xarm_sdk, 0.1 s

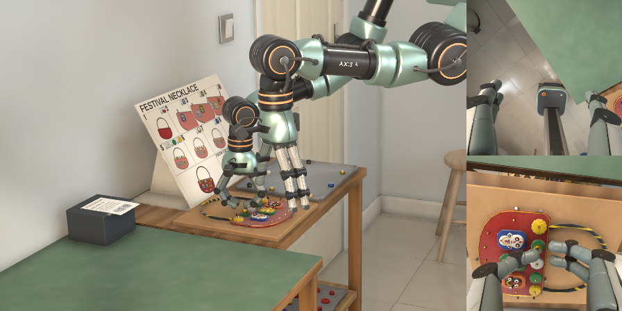R 486 -320 36, 3 -2 -100, 72 -69 3, 12, tips 0 -15 129, 12 14 131, -12 14 131. L 614 135 243, 0 0 -100, 0 -100 0, 126, tips 0 75 145, 12 -74 147, -12 -74 147. Base. Camera 1195 1283 699, -38 -88 -29, -91 41 -4
right.set_servo_cartesian([486.2, -320.3, 36.0, 178.1, -0.2, 46.2])
right.set_gripper_position(83)
right.move_thumb(0.0, -15.3, 129.3)
right.move_index(11.5, 13.9, 131.2)
right.move_middle(-11.5, 14.2, 130.8)
left.set_servo_cartesian([614.1, 134.8, 243.4, -180.0, 0.1, 0.0])
left.set_gripper_position(850)
left.move_thumb(0.0, 75.2, 145.4)
left.move_index(11.5, -74.1, 146.5)
left.move_middle(-11.5, -74.1, 146.5)
base.move(0.0, 0.0, 0.0)

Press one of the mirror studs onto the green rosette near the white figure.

right.set_servo_cartesian([487.8, -321.4, 30.2, 178.1, -0.2, 46.3])
right.set_gripper_position(81)
right.move_thumb(0.0, -14.9, 129.4)
right.move_index(11.5, 13.4, 131.0)
right.move_middle(-11.5, 13.7, 130.8)
left.set_servo_cartesian([614.3, 134.7, 243.3, -180.0, 0.1, 0.0])
base.move(-0.2, -0.1, 0.0)
